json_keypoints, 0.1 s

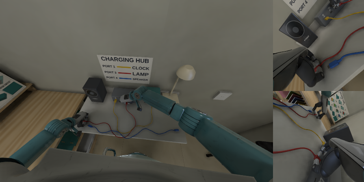R 479 126 33, 29 1 -96, 0 100 1, 5, tips 18 31 108, 18 58 110, 6 45 63. L 314 393 -5, 1 7 -100, -100 -1 -1, 0, tips 17 -35 105, 19 -56 106, 7 -45 63. Base. Camera 115 8 631, 63 7 -77, 11 -99 0
{"right": {"points": [443.4, 125.2, 148.0, 478.8, 113.4, 33.2, 478.6, 138.8, 33.4], "thumb": [18.2, 31.3, 107.7], "index": [18.0, 58.2, 109.6], "middle": [6.2, 45.3, 62.6]}, "left": {"points": [312.8, 385.0, 114.8, 304.1, 393.0, -5.0, 324.2, 393.2, -4.8], "thumb": [17.2, -35.4, 105.5], "index": [18.7, -56.1, 106.4], "middle": [6.5, -45.0, 63.0]}, "base": [0.0, 0.0, 0.000]}

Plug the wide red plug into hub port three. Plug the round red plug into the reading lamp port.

{"right": {"points": [449.3, 126.4, 147.9, 485.0, 114.4, 33.5, 484.9, 134.4, 33.2], "thumb": [17.2, 43.3, 99.7], "index": [21.1, 43.2, 99.6], "middle": [6.2, 44.5, 63.1]}, "left": {"points": [312.1, 385.7, 110.3, 302.0, 394.0, -9.4, 322.5, 394.2, -9.3], "thumb": [18.3, -39.5, 104.4], "index": [19.2, -51.5, 105.4], "middle": [6.5, -44.2, 63.6]}}
